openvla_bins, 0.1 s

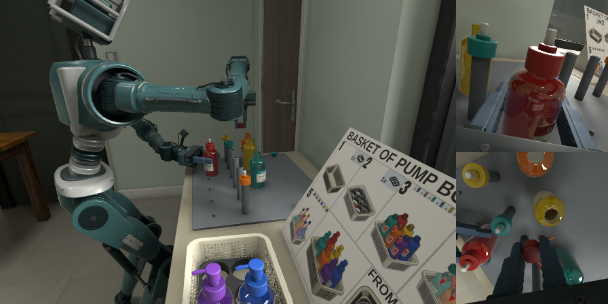R 47 -100 956, 4 94 34, 100 -3 -4, 19. L -56 23 966, 91 11 -40, -42 32 -85, 53. Base. Camera 1241, -4 -94 -34

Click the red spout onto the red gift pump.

122 129 126 129 140 132 0 128 128 128 128 128 128 100 128 128 128
